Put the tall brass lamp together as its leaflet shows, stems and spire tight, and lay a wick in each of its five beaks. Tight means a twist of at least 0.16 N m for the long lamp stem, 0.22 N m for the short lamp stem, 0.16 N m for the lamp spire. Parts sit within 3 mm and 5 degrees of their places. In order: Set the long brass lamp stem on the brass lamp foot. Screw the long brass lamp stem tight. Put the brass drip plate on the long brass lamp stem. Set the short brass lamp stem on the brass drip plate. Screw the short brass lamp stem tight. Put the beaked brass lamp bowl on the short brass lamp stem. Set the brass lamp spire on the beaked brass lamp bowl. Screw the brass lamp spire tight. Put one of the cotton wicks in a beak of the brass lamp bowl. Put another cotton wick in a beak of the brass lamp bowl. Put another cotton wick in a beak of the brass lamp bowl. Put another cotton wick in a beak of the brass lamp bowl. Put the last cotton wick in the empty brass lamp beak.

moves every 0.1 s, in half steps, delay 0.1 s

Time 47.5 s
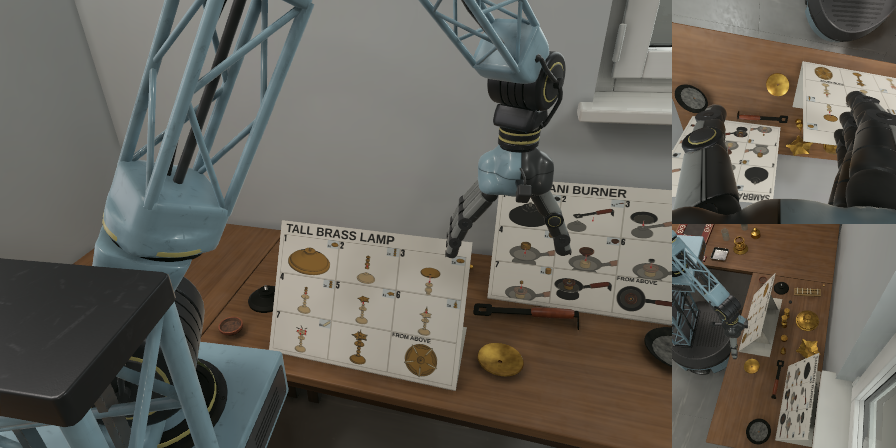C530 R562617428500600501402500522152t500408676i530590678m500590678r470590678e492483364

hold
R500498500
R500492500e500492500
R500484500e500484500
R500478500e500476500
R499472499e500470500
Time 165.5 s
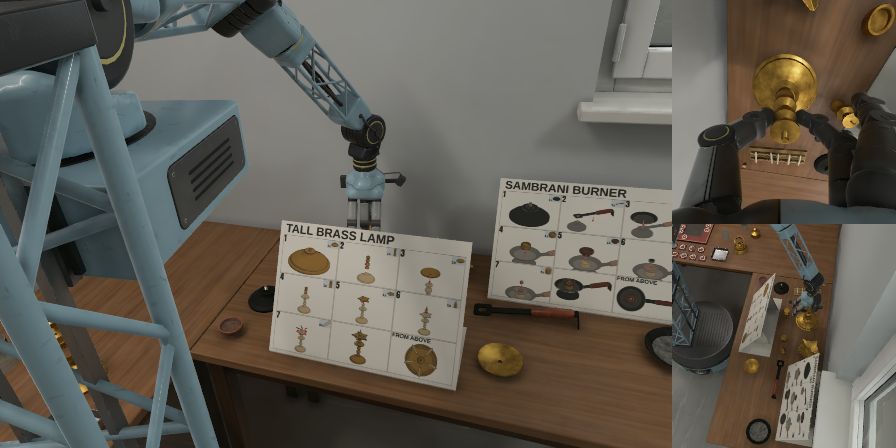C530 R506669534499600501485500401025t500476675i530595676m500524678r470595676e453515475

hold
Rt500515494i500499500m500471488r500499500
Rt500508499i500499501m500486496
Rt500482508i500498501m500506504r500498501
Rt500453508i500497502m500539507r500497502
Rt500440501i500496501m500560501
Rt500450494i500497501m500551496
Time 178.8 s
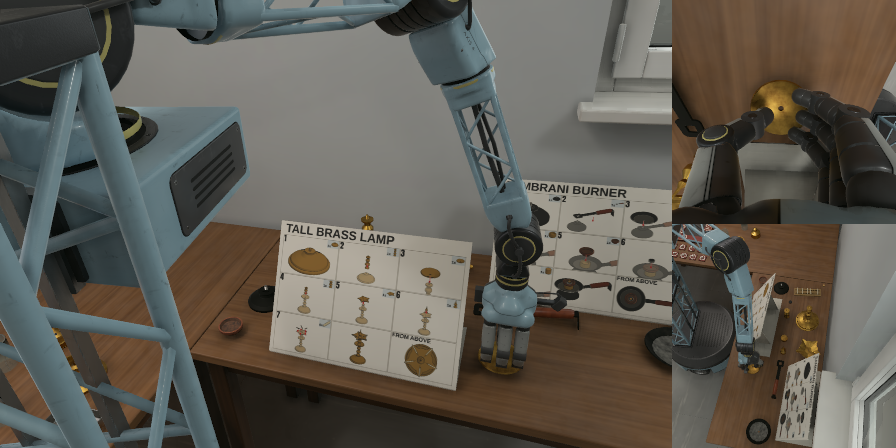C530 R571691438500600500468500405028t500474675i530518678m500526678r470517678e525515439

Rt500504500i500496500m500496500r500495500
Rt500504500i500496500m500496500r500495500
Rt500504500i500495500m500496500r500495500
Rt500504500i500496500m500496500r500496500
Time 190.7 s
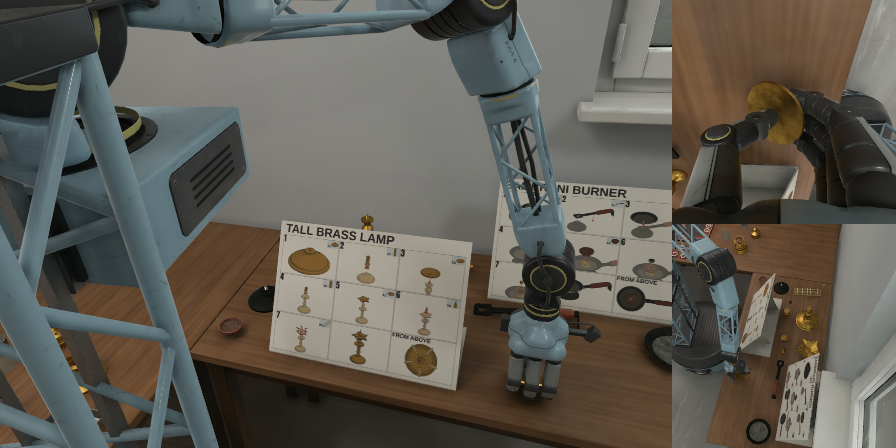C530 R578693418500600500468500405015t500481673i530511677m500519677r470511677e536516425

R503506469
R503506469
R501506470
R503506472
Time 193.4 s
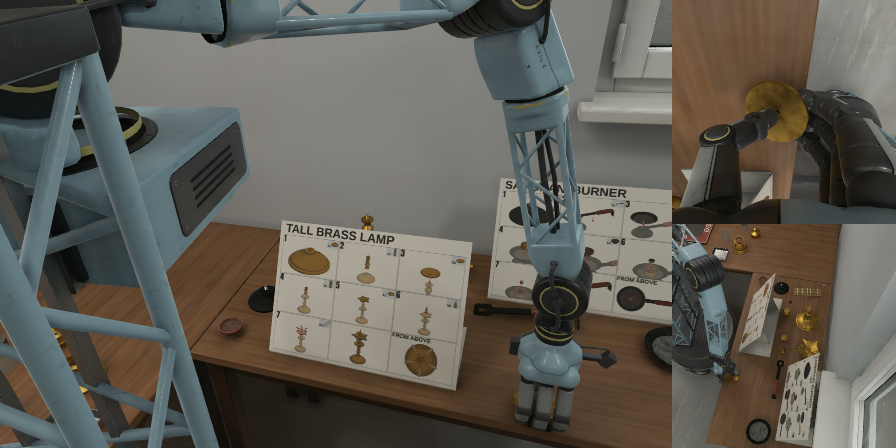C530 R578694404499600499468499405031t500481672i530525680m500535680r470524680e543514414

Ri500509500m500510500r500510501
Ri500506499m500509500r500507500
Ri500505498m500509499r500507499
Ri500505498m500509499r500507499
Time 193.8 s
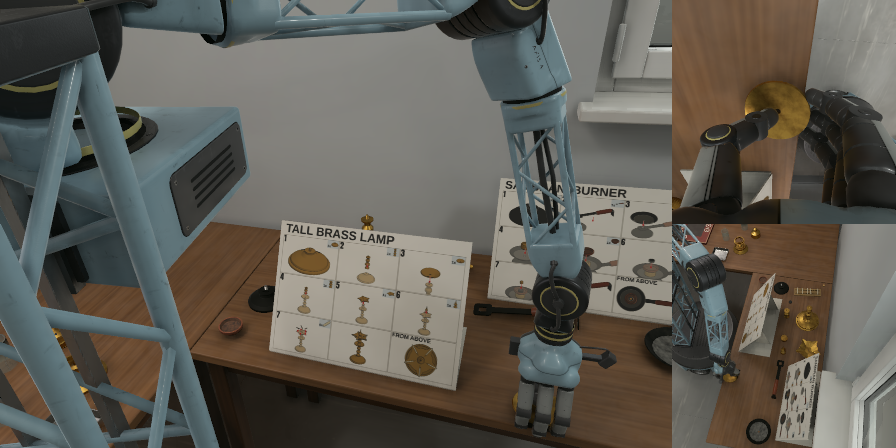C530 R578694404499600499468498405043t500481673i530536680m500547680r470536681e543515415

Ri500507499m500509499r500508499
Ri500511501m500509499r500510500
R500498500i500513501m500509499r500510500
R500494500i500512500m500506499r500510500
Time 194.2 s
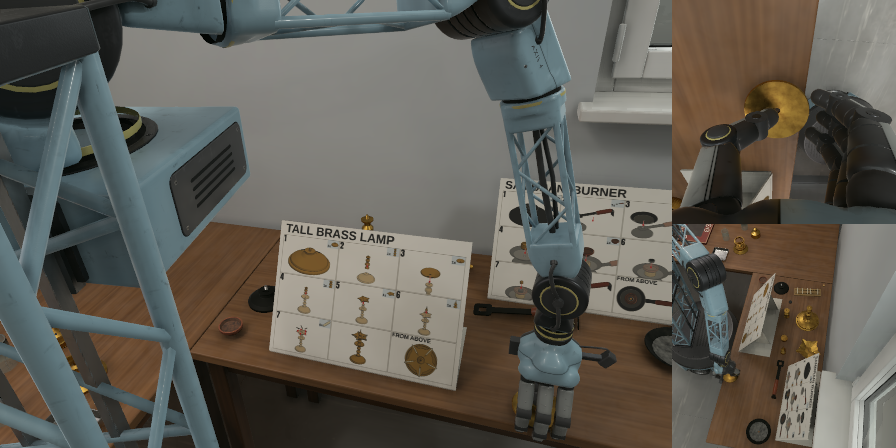C530 R578694404499600498468498405054t500481673i530546680m500558679r470546680e543515415

R500488503500498500500i500510499r500509499
R501482504501496499500i500510499r500509499
R501478504503496500500i500508499r500509499
R501480501r500507499
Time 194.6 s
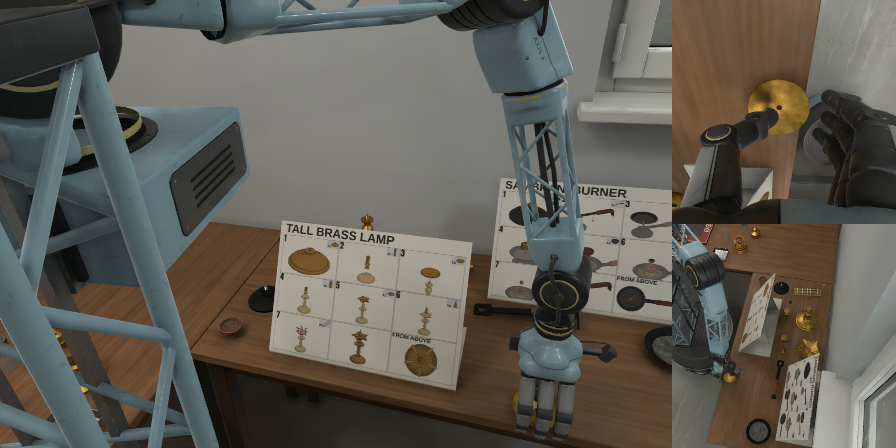C530 R578691405500600499470499405058t500481673i530559679m500562678r470557679e543512415

R503484500500498500500r500504499
hold
hold
hold
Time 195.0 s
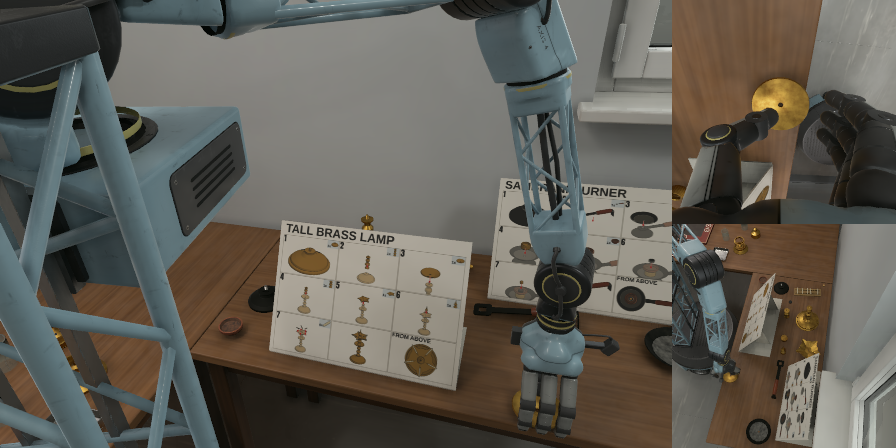C530 R579688405500600499471499404058t500481673i530562678m500562678r470563678e544509414

hold
R499500501500492500500t500478503i500483500m500482500r500482500
R500500503500482500500t500469503i500486500m500486500r500485500
R501500501500470500500t500470502i500493500m500494500r500493500
R500500500500464500500t500478500i500505500m500505500r500505500
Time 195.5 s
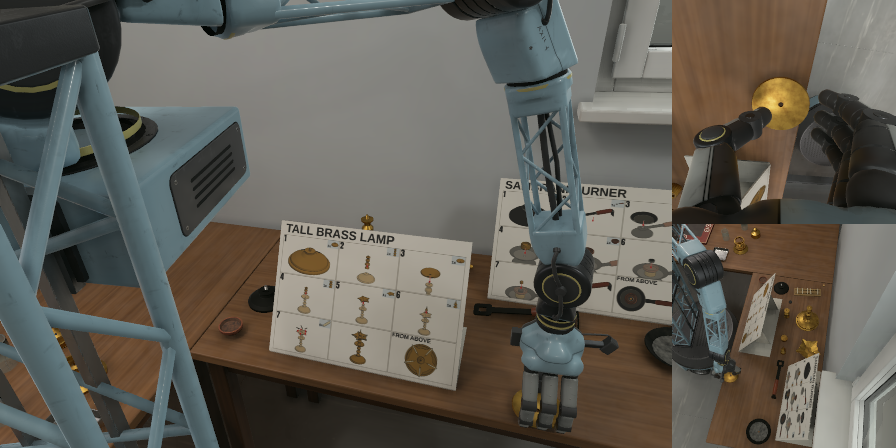C530 R579688405500600499477499403062t500465676i530551678m500550678r470550678e544509414

R499500501501460501500t500484500i500509500m500509500r500509500
R497500503501460501500t500486499i500511499m500510499r500511499
R500500500500460500500t500488499i500510499m500510499r500510499
R500500500500460500500i500507500m500507500r500507500
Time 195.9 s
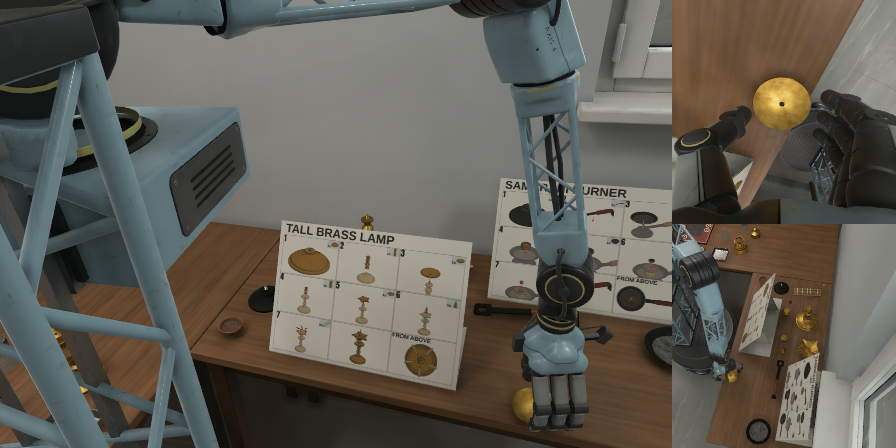C530 R579688405499600500505500400093t500441676i530558678m500558678r470558678e546508411

R500500503500462500500
R501500501500462500500t500498500
R501500501500460500500
R501498501500460500500
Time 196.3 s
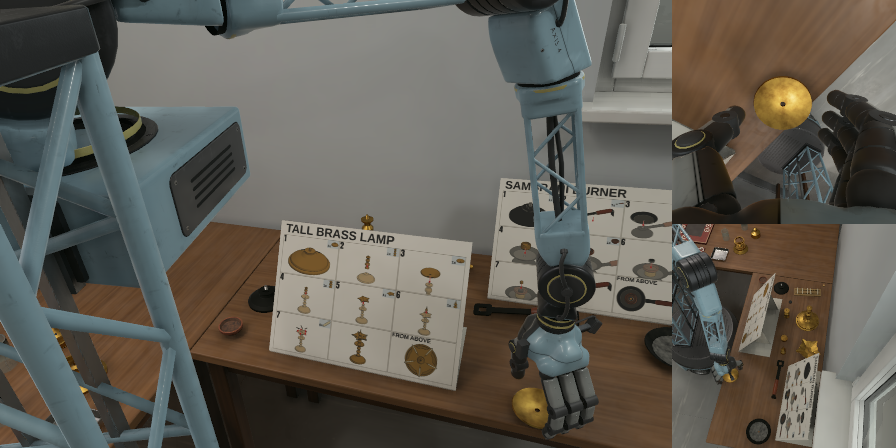C530 R579689405500600499534499406107t500434676i530565678m500565678r470565678e547508408

R500500503500460500500
R500500503500460500500
R500500500500462500500
R500500500501462501500
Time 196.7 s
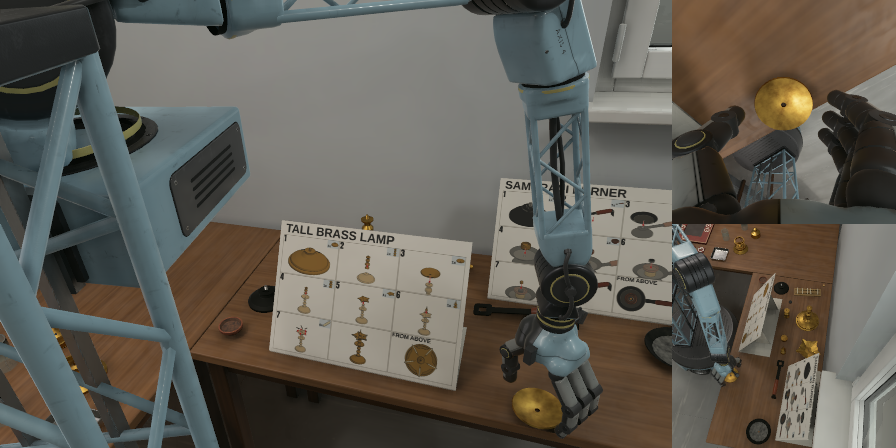C530 R579689406500600499560499420108t500434676i530565678m500565678r470565678e548508406

R499500501501460501500
R501500501500460500500
R501500501500462500500
R500500503500462500500
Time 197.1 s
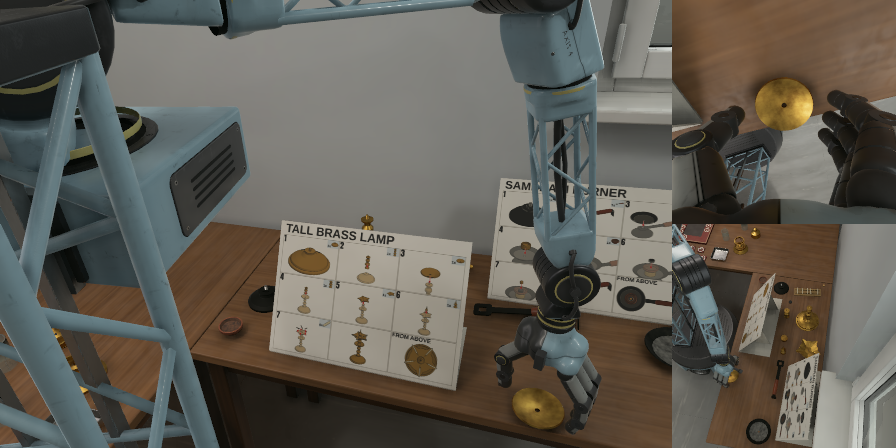C530 R579689406500600499581500441108t500434676i530565678m500565678r470565678e549508403

R499500501500460500500
R500500500500460500500
R500500500500460500500
R501500501500462500500
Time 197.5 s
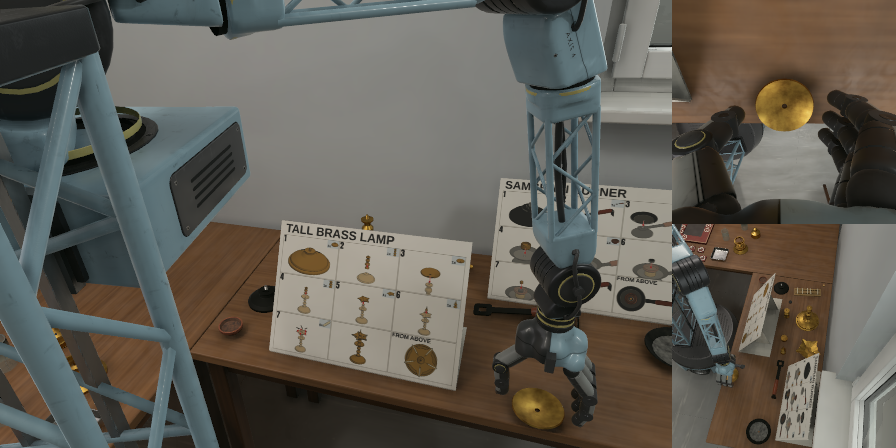C530 R579689406500600499594500467108t500434676i530565678m500565678r470565678e550508402

R501498501501462499500
R500498500501460499500
R499498499501460499500
R499500499500460500500
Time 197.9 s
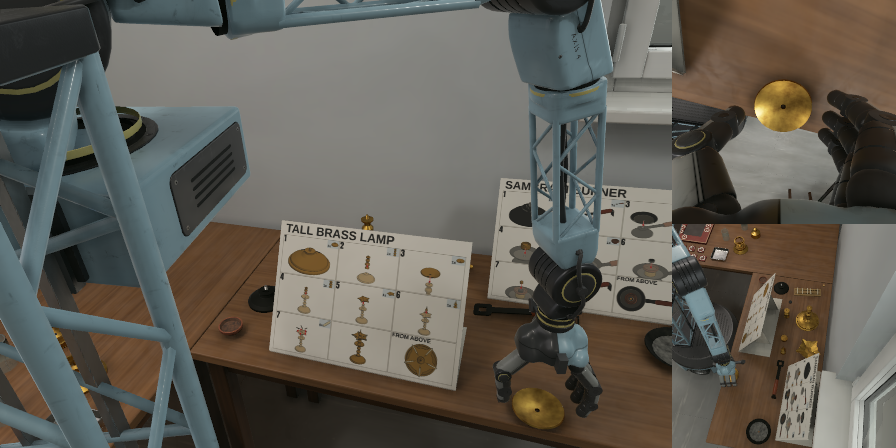C530 R580689407501600500600499496108t500434676i530565678m500565678r470565678e551507399

R500500500500462500500
R499500501501462499500
R497500500501460499500
R499500499501460499500
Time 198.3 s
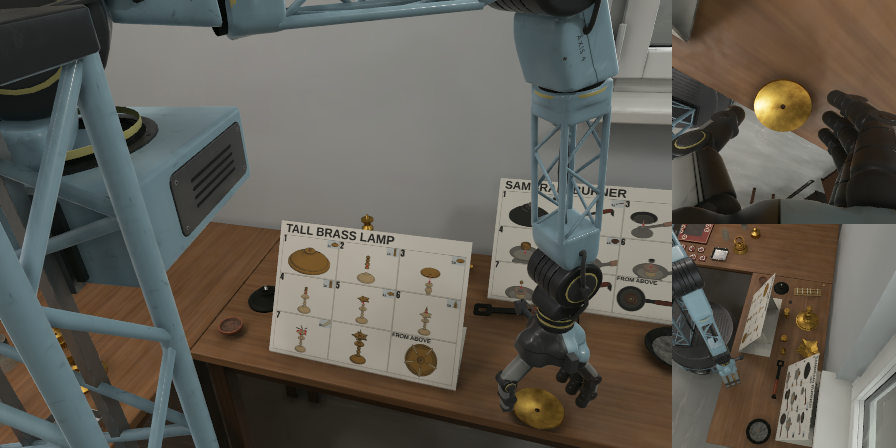C530 R579689407501600500597499525108t500434676i530565678m500565678r470565678e552507397

R500500500501462499500
R500500500500462500500
R500498500500460500500
R500500500501460499500
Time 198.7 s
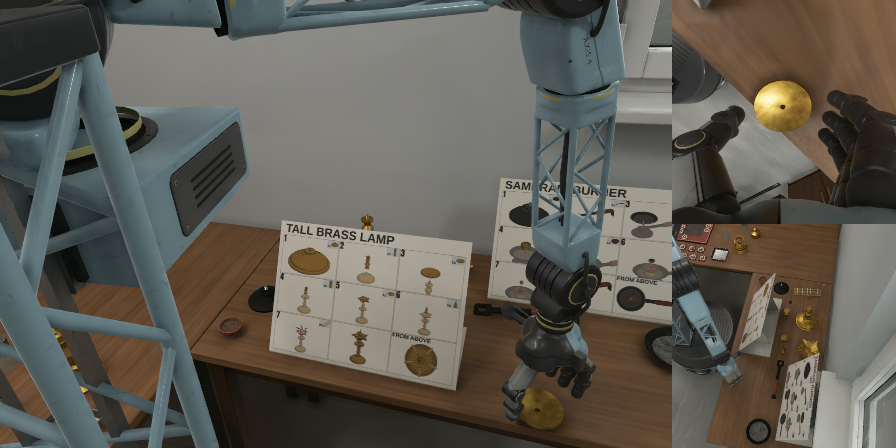C530 R579689407502600501585498552108t500434676i530565678m500565678r470565678e553507394

R500500500501462499500
R499500499501462499500
R500498500501460499500
R500500500500460500500
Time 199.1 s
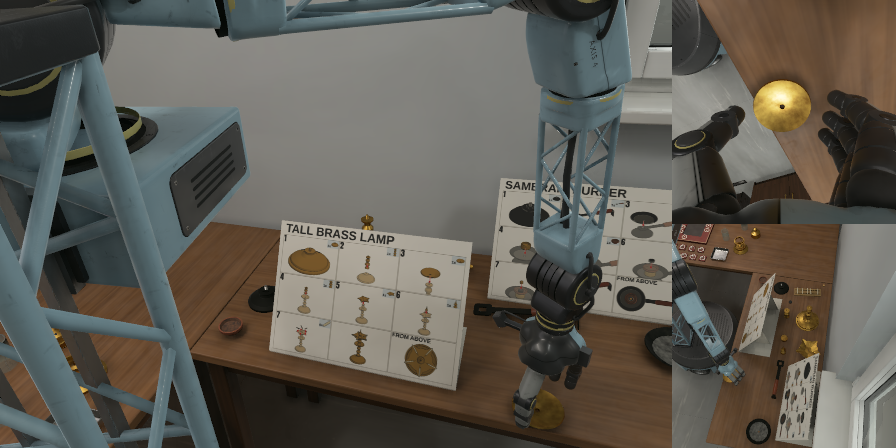C530 R579689407502600503566497575108t500434676i530565678m500565678r470565678e554507391

R500500500500460500500
R500500500501462499500
R500500500501470499500
R500500500500478500500
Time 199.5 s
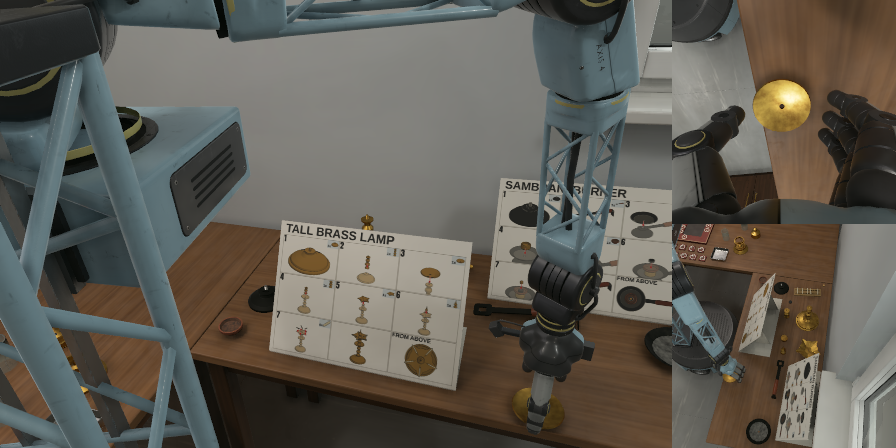C530 R579689407502600504541496591108t500434676i530565678m500565678r470565678e555507388

R500500500500488500500
hold
hold
R500502500t500503500i500497500m500497500r500497500
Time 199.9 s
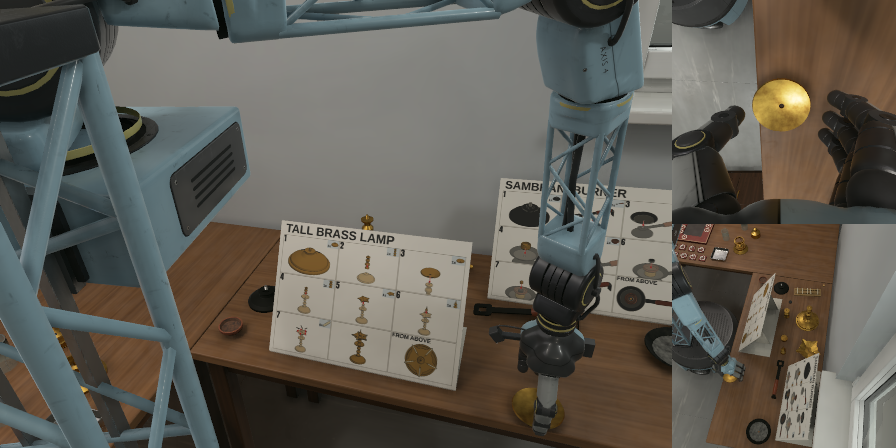C530 R579689407502600504532496595108t500434676i530565678m500565678r470565678e555507386

R500506500t500504500i500499500m500499500r500499500
R499514499t500510500i500496500m500496500r500496500
R499520499t500501500i500498500m500498500r500498500
R499522499t500503501i500497500m500497500r500497500
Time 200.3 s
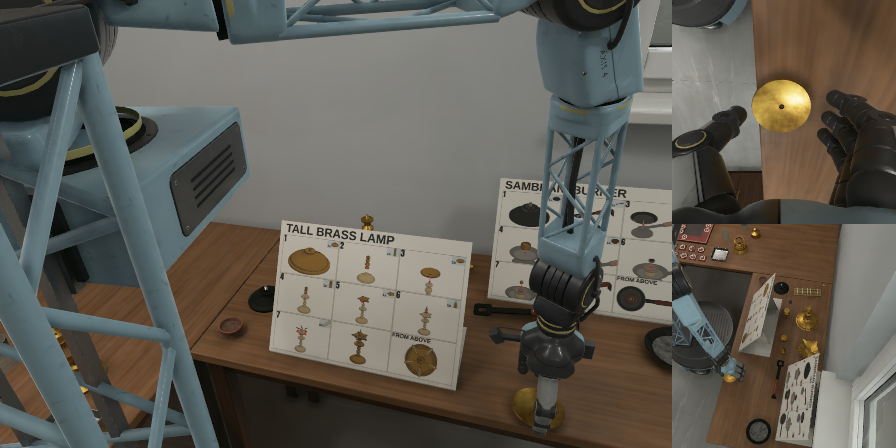C530 R579690407502600504532496595102t500438676i530563678m500563678r470563678e556509386

R500520500t500496500i500499500m500500499r500500499
R500516500t500497500m500501500r500501500
R499512501i500501500m500501500r500501500
hold
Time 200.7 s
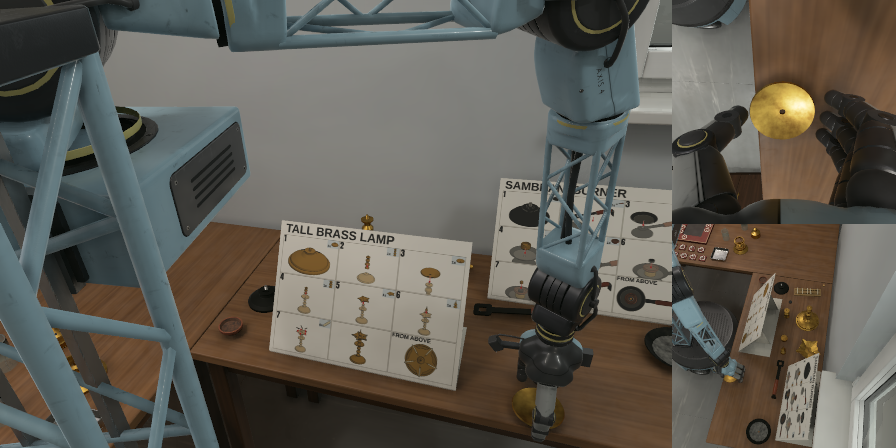C530 R579695407501600504532496595101t500437676i530561678m500561678r470561678e555513386

hold
hold
hold
R500502500
hold
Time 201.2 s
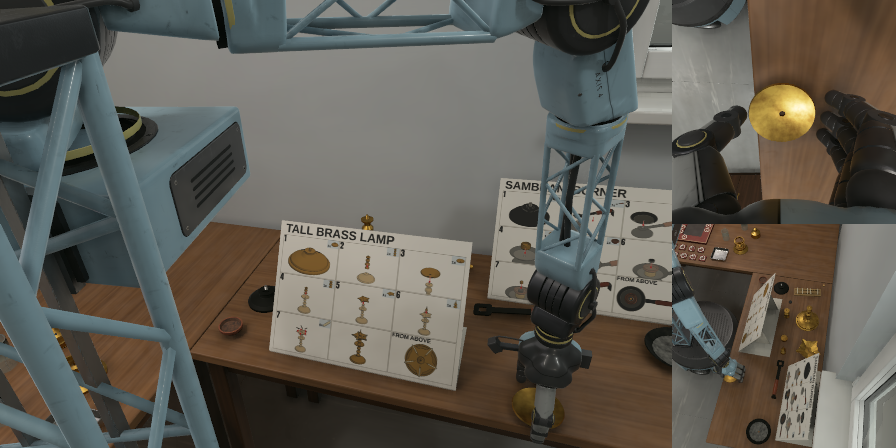C530 R579695407502600504532496595102t500437676i530562678m500562678r470562678e555514386

R500502500
hold
R500502500
hold
R500502500
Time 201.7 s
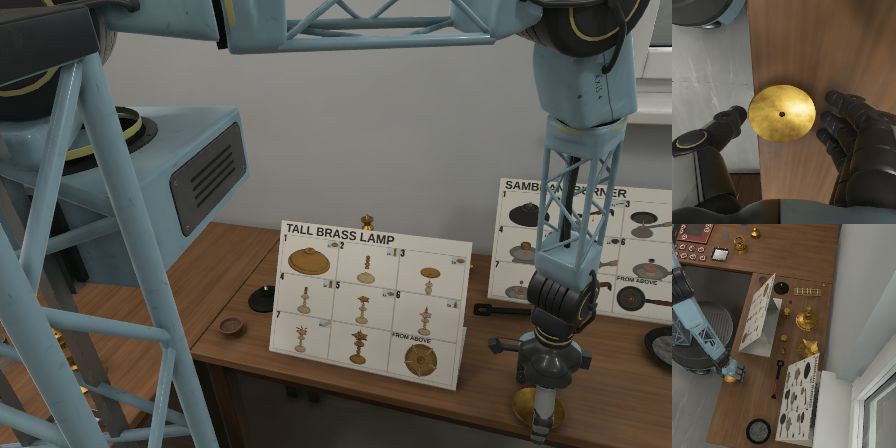C530 R579696407502600504532496595102t500437676i530562678m500562678r470562678e555514386

hold
R500502500
R500502500
R500500500
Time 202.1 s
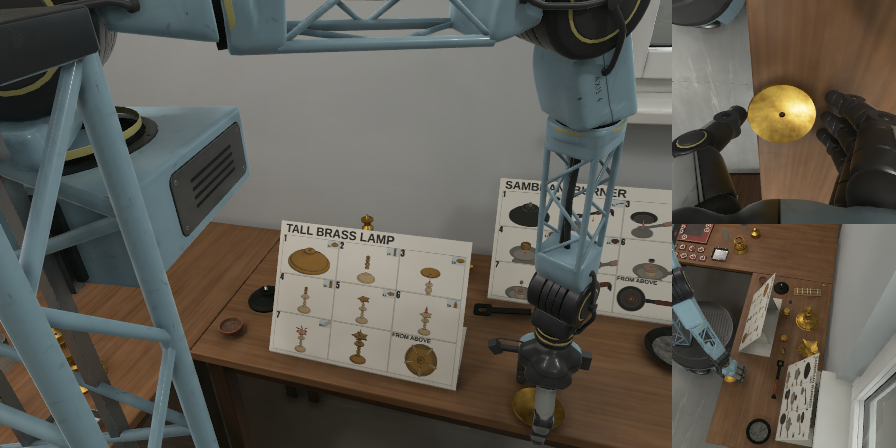C530 R579696407502600504532495595102t500437676i530562678m500562678r470562678e555515386

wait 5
Rt500501500m500499500r500499500
Rt500504500i500496500m500496500r500496500
Rt500505500i500495500m500495500r500495500
R500502500m500495500r500495500
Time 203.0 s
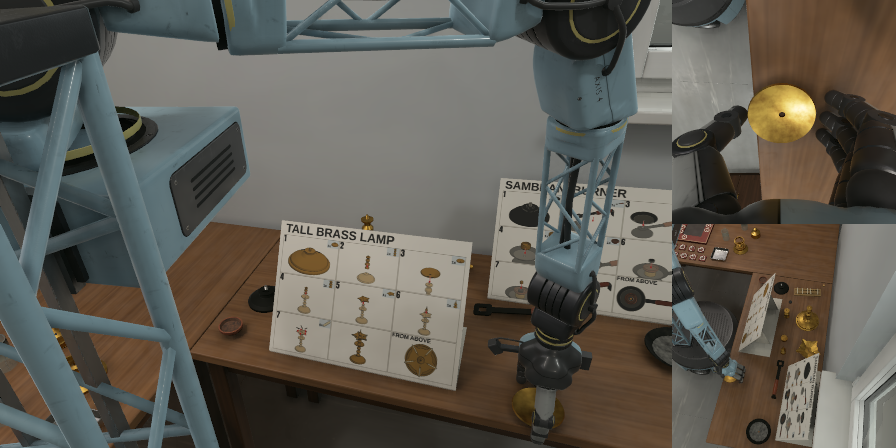C530 R580696407502600504532495595098t500438676i530560678m500560678r470560678e555515386

Ri500495500m500495500r500495500
Rt500497500i500495500m500495500r500495500
Ri500495500m500495500r500494500
Ri500495500m500495500r500495500
Ri500495500m500495500r500495500
Ri500495500m500495500r500495500
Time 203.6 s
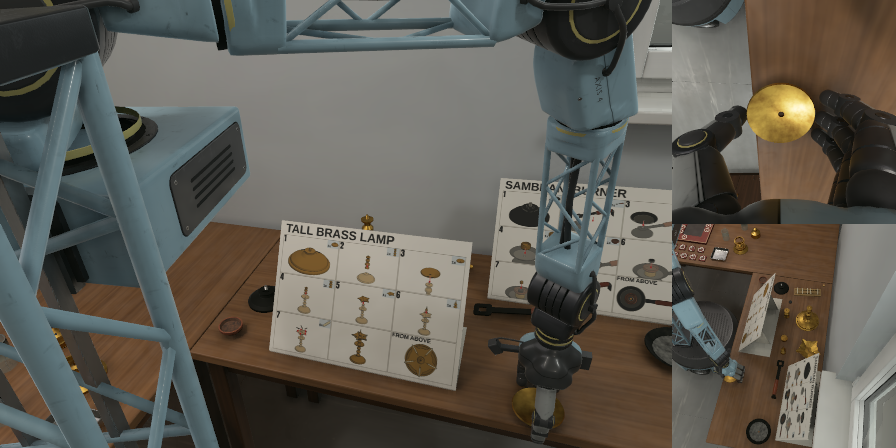C530 R580696407502600505532495595091t500438676i530553678m500552678r470552678e555515386

Ri500495500m500495500r500495500
Ri500495500m500499500r500495500
Ri500495500r500495500
Ri500495500r500495500
Ri500495500r500495500
Ri500495500r500495500
Ri500495500r500495500
Ri500495500r500495500
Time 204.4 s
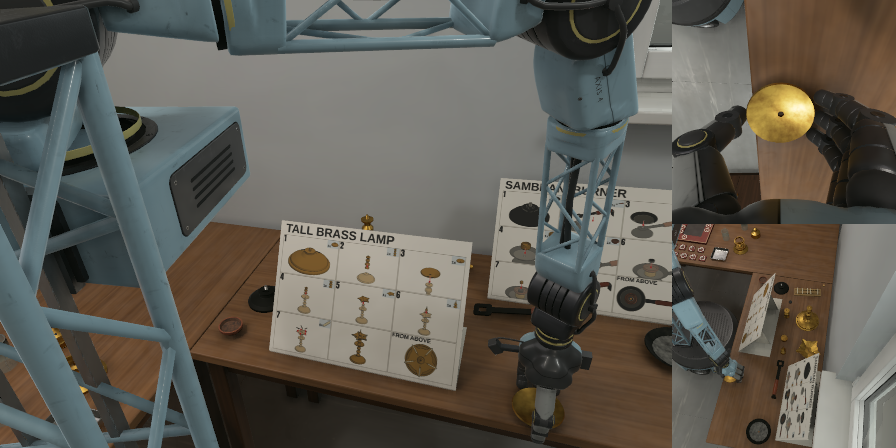C530 R580696407502600505532495595090t500438676i530546678m500551678r470545678e555515386

Ri500495500r500495500
Ri500495500
Ri500495500r500495500
Ri500495500
Ri500495500r500495500
Ri500495500r500500501
Rr500501500
Rt500507500i500499500m500498500r500498500
Rt500513500i500496499m500494500r500495499
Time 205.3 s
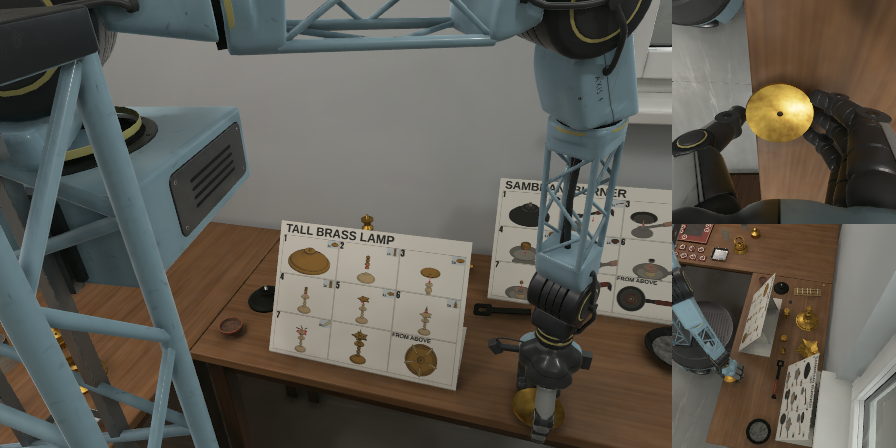C530 R580696407502600505532495595090t500437676i530541678m500551678r470541678e555515386

Rt500519499i500492499m500491500r500491499
Ri500491499r500490499
Rt500517499i500490498m500490499
Rr500489498
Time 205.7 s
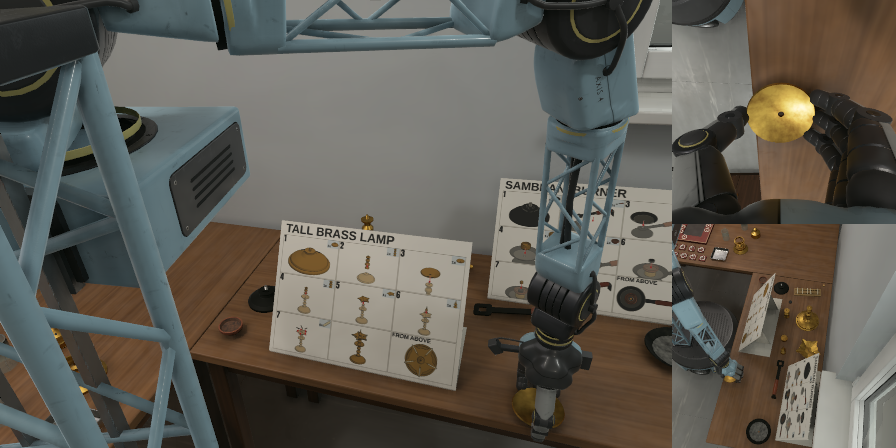C530 R580696407502600505532495595085t500442676i530541678m500550678r470541678e556515386

hold
Ri500490499r500489499
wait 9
R499502499
R499500499
R499498499
R499494499
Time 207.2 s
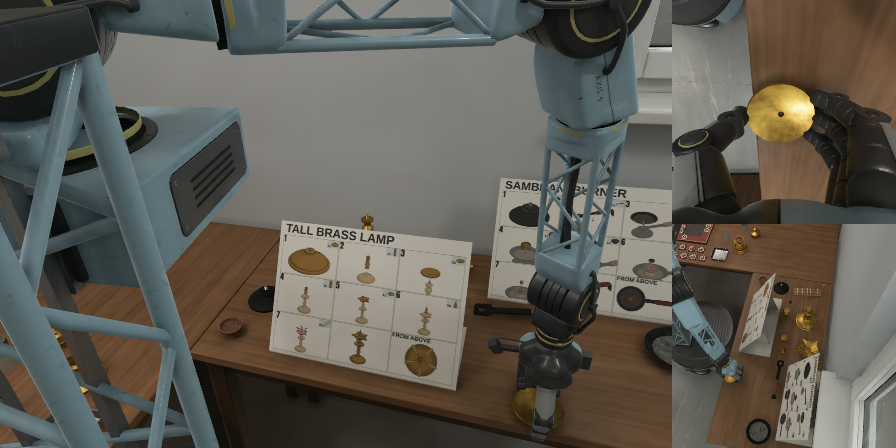C530 R580696407502600505532495595085t500442676i530541678m500550678r470541678e555515386

R500492500
R501492501
R501494504
R501494504
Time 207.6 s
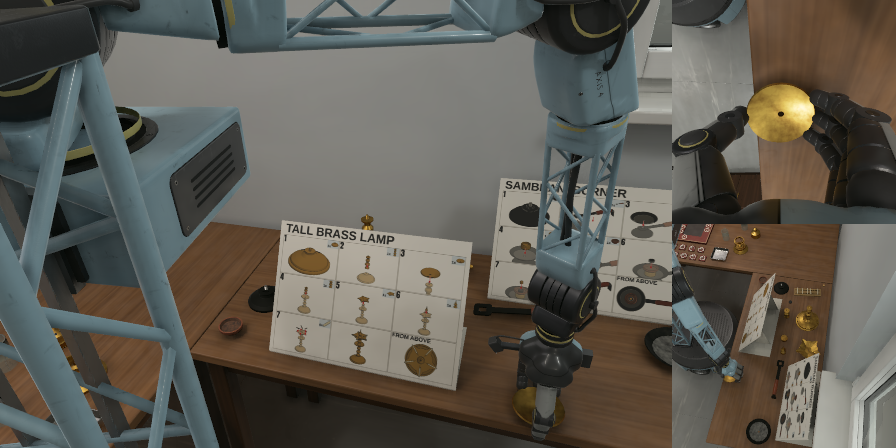C530 R580695407502600504532495595085t500442676i530541678m500550678r470540678e555514386

R500494506
R499492504
R500492506
R501492504
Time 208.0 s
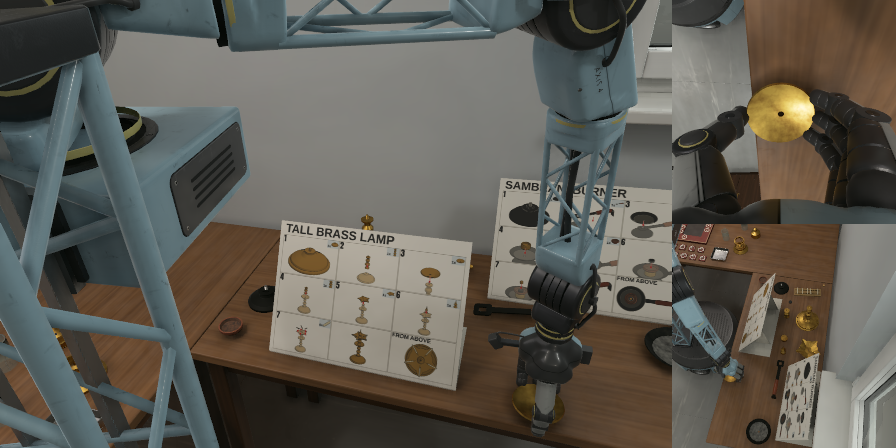C530 R580694408502600504532495595085t500442676i530541678m500550678r470540678e555513387

hold
R501496501
hold
hold
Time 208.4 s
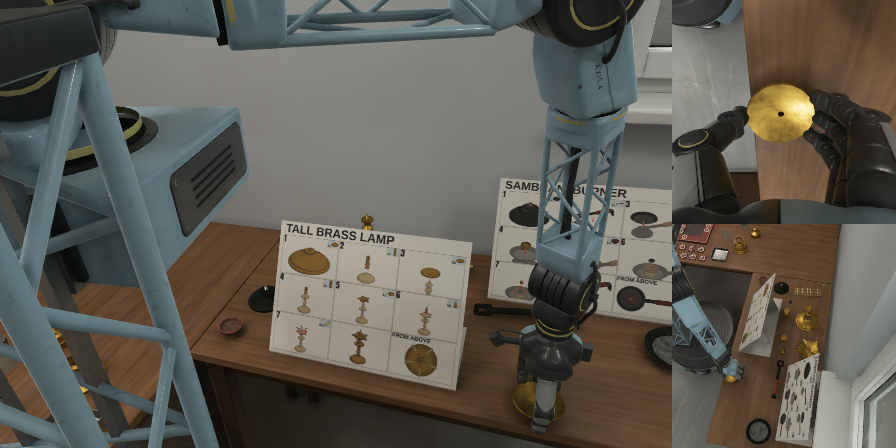C530 R580693409502600504532496595085t500442676i530541678m500550678r470540678e555512387

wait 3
R500494503
R500490506
R503484511
R506478514
